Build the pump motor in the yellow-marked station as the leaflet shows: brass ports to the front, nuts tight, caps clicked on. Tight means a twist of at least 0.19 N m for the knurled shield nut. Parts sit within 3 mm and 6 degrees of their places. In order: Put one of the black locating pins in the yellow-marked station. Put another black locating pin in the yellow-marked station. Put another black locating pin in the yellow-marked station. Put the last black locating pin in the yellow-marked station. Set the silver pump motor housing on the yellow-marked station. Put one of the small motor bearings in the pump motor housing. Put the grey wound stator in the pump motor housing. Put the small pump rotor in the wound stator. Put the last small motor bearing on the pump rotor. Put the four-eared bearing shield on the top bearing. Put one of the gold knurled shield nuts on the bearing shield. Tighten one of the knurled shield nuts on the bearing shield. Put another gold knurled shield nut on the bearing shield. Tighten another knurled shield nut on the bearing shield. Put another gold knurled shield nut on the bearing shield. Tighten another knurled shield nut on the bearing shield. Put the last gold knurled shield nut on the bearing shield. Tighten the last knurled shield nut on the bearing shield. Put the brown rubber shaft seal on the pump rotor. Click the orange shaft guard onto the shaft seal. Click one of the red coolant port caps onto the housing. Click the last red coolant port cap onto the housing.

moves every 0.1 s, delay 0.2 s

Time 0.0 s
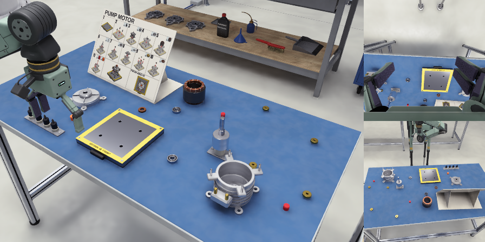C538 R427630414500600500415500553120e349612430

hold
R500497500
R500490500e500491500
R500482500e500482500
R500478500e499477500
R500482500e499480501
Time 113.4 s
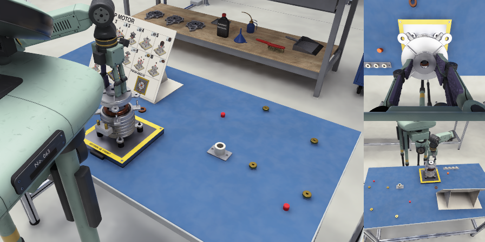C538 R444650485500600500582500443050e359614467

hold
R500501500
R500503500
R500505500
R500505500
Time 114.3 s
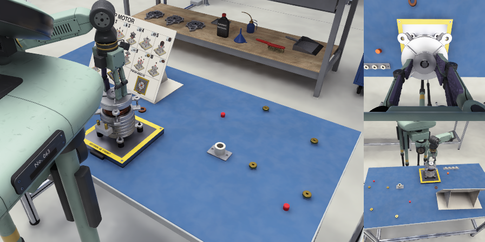C538 R444653485500600500582500443050e359616467

R500504500
R500505500
R500505500
R500504500
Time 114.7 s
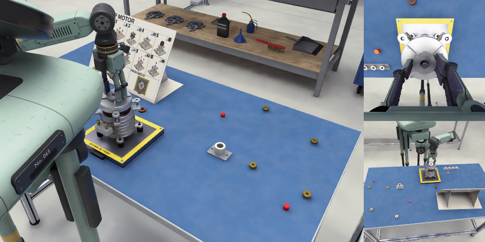C538 R444655485500600500582500443050e358616468

R500504500
R500504500
R500505500
R500505500
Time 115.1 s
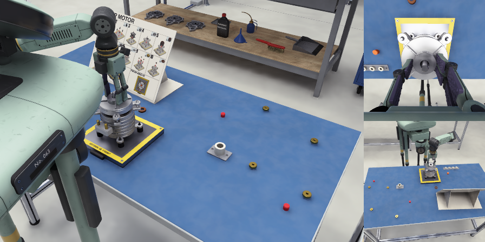C538 R444657485500600500582500443050e358617468

R500505500
R500504500
hold
hold
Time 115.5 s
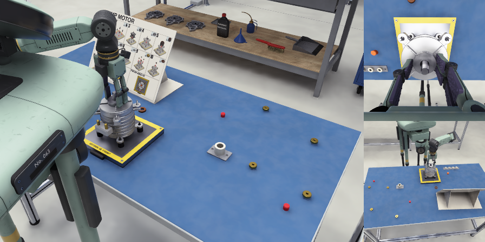C538 R444660485500600500582500443051e357618468

R500501500
R500500500500500500514
R500500500500500500512
hold
hold
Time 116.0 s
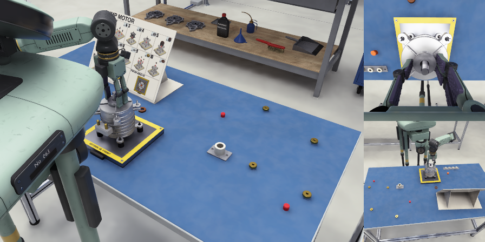C538 R444660485500600500582500443053e357618468

hold
hold
R500493500
R500485501
R502476505
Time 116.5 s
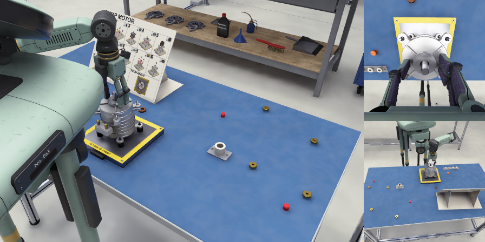C538 R444660485500600500582500443063e357618468

R504473511
R508480523
R511492533
R513506536
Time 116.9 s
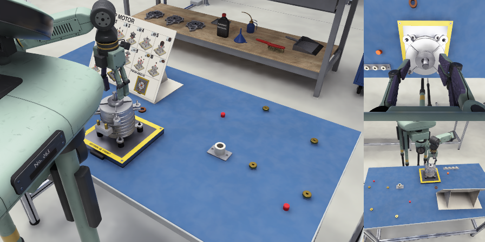C538 R445651488500600500582500443063e360615468

R512516533
R508520523
R504517512
R502510505
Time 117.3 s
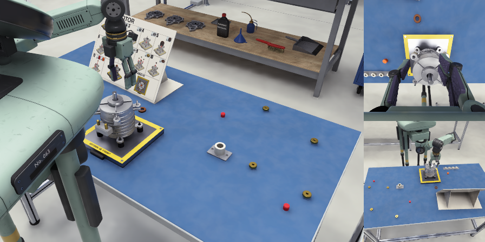C538 R449652501500600500582500443063e366615475

hold
hold
hold
hold
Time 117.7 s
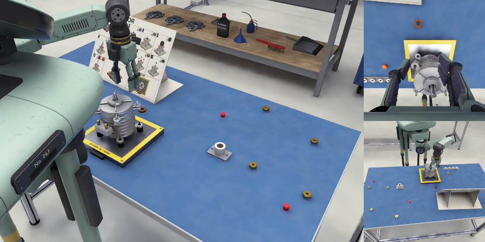C538 R450656504500600500582500443063e367616477

B500499499
B503495492
B509487478
B515477461
B520468448
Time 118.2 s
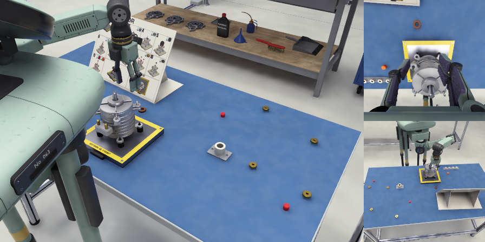C538 R453656504500600500582500442063e369616477

B523463440
B524461437
B523463440
B519468449
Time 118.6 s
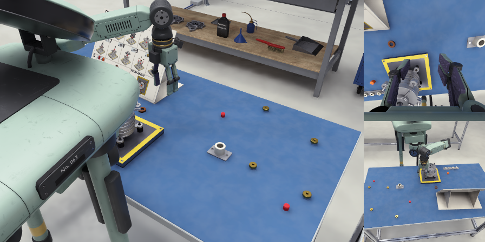C538 R489656499500600500572500431063e397616484

B514477462
R497499500 B508487476
hold
hold
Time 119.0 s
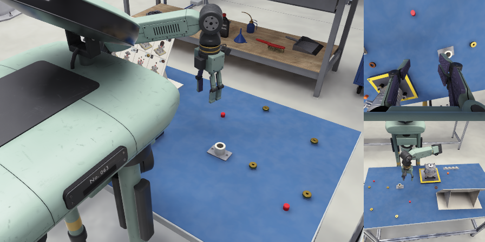C538 R522656489499600500562501421063e432616487

hold
hold
hold
hold
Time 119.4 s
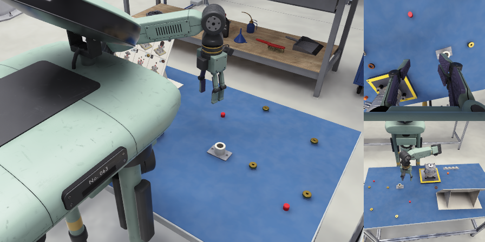C538 R522656488500600500562500421063e434616486

hold
R507498504500500500503
R515498510500500500495
R528504519
R538511526500499500491
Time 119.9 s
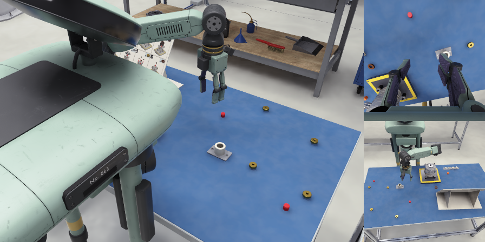C538 R523656489500600500561500421063e435616487

R544517529
R546520530501499499495
R547522531501499499500
R547523531501499499495
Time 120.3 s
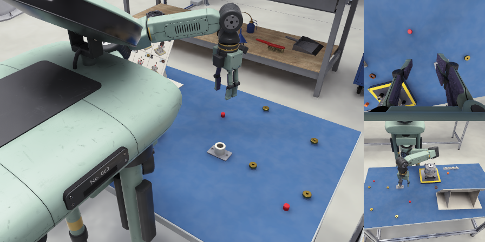C538 R537660498499600500562500422053e449617491

R546525530
R545526530501499499495
R545526530
R545527530501499499495
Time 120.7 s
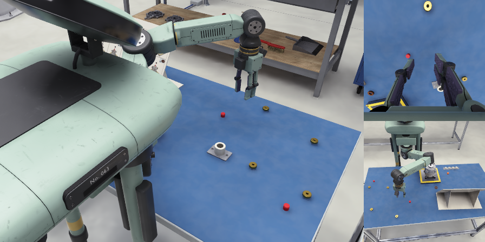C538 R556669511499600500563500422045e468622496

R543527528
R539527526
R530524520
R519518513
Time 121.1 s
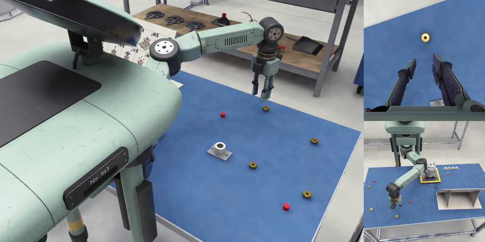C538 R573680523499600499564500423037e489630495

R509509507
R503504502
hold
R500500500
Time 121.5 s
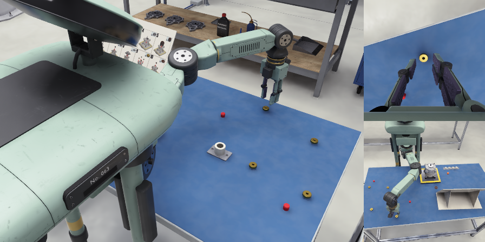C538 R582687529500600500564500423037e500636493

hold
hold
hold
R500505501
R499511501
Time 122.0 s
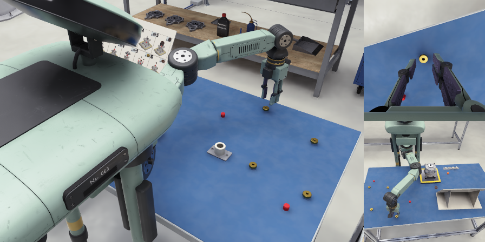C538 R582687529500600500564500423037e500636493

R499519501
R499522501
R500520500
R500515500
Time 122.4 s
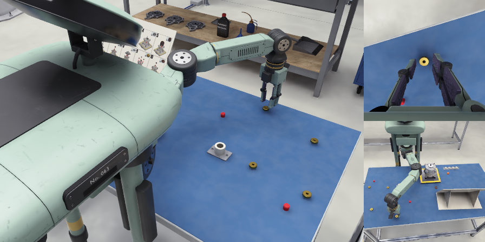C538 R582693529500600500564500423037e499638494

R500508500
hold
hold
R500500500500500500475
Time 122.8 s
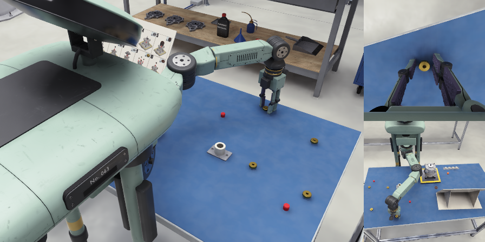C538 R582698530500600500564500423037e498641495

hold
hold
hold
hold
hold
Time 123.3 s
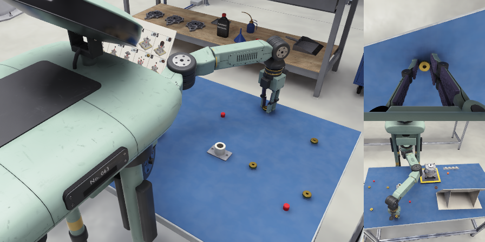C538 R582698530500600500564500423025e498641495

hold
hold
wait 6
R499491500
R497481499
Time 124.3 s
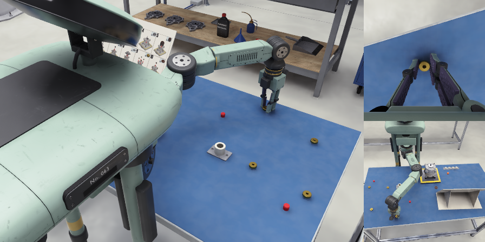C538 R582698530500600500564500423024e498641495

R488467496
R478459493500499500500
R466458490
R458461486
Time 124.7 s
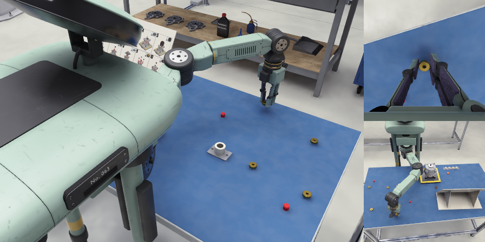C538 R579689529500600501564500423024e496637495

R452467485
R449471484499499501500
R448475483
R447478482
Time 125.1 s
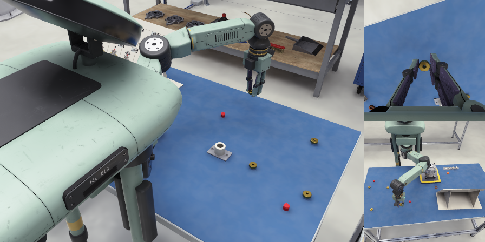C538 R562674523501600501565501424024e478627496

R446480482
R446482483498499501500
R445484483e449495488
R445485483499499501500e450497485
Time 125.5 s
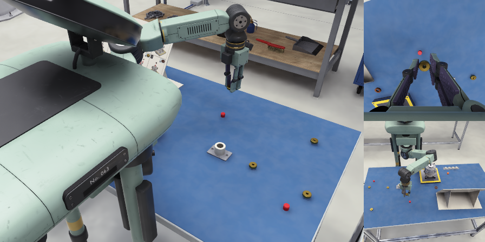C538 R540665515501600501565501424024e456620494

R444486482
R445487482499499501500
R444489482
R443489482
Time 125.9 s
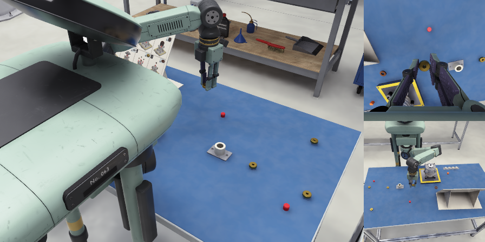C538 R518659508501600501566501425024e435618487

R443490481
R444491482499499501500
R443493482
R443494482e458507459
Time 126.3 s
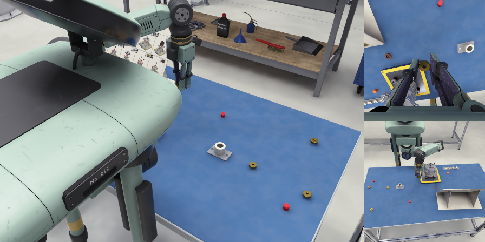C538 R495654500500600501567501426024e415619476

R444495482499499500500e460503452
R448497483e466499449
R460500487e476496456
R473503492e485498470
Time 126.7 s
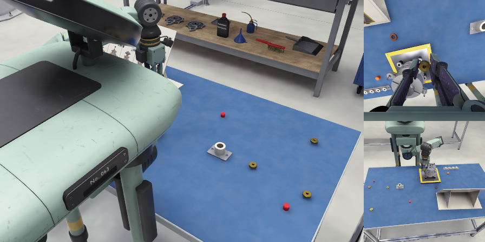C538 R472652493501600501568500427024e397622459

R487502496
hold
hold
hold
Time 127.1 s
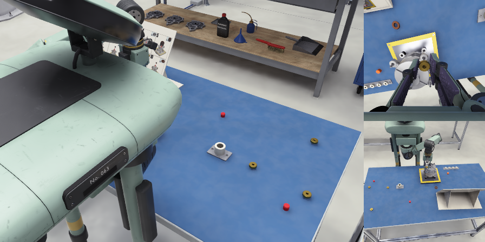C538 R463653489500600500568500427024e389622446

hold
R500502500
R499504500
R498505501
R499505501
